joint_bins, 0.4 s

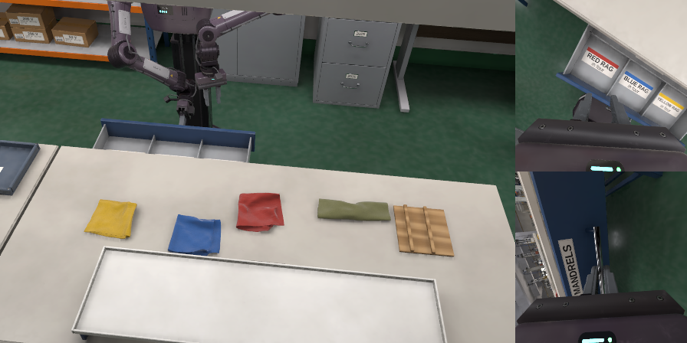R joints 52 -6 -141 85 -15 -95 66, 323 33 703, 86 0 -50, -50 0 -86, 10. L joints 114 46 -119 122 -73 0 9, 426 199 962, 12 6 -99, 44 -90 0, 34. Torso joints 751. Base. Camera 1907 477 2130, -69 -4 -72, -9 100 3

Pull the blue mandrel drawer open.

121 129 128 136 128 120 127 0 128 128 128 128 128 128 128 79 128 128 128 128
